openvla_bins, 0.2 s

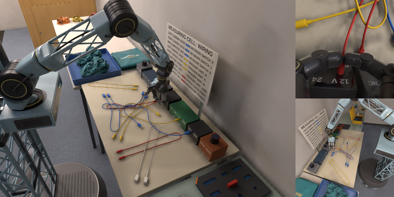R 65 17 1386, -12 77 62, -51 -58 63, 0, tips 0 -15 158, 30 102 174, 0 8 159, -30 96 176. Base. Camera 909, 1 -79 -62

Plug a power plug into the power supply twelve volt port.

130 127 129 128 128 127 0 128 128 128 128 128 128 128 128 128 128 128 128 128 128 128
